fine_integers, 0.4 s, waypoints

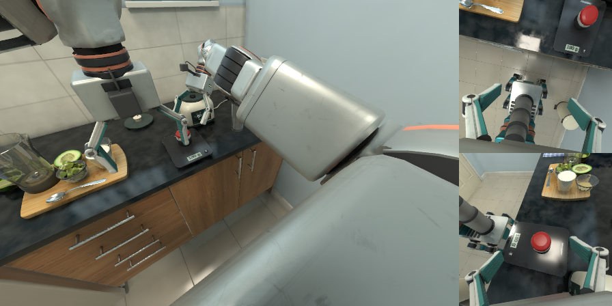R 675 -210 134, -24 60 -77, 93 38 1, 144. L 417 -35 233, 0 0 -100, 0 -100 0, 144. Camera 114 -45 485, 59 -39 -70, -55 -83 0
67488,-20972,13402,-13997,-20908,-5158,14400,41712,-3509,23277,31398,30,-36,14400

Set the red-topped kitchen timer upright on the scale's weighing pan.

67462,-22236,15831,-13931,-20901,-5120,14400,41721,-3525,23271,31401,28,-34,14400
